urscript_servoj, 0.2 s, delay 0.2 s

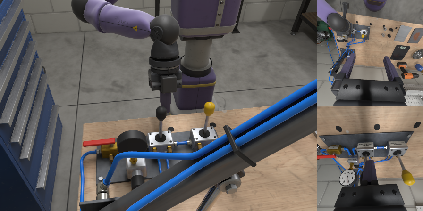R joints 52 53 -60 113 52 -84 48, 374 -184 998, 31 -1 -95, -8 100 -3, 0. L joints 130 -10 -91 34 -62 116 -129, 359 -44 1326, 0 0 -100, 0 100 0, 68. Torso joints 476. Camera 826 -272 1445, -71 11 -69, 14 99 1
servoj([0.8999, 0.9321, -1.0552, 1.9677, 0.9127, -1.4582, 0.8335]) # right
rq_move(255) # right
servoj([2.2664, -0.1817, -1.5803, 0.5876, -1.0740, 2.0188, -2.2597]) # left
rq_move(0) # left
set_torso([0.476])

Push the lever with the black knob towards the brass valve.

servoj([0.9604, 0.8054, -1.0618, 1.8075, 0.9064, -1.4716, 0.7761]) # right
servoj([2.2673, -0.1834, -1.5793, 0.5885, -1.0730, 2.0186, -2.2568]) # left
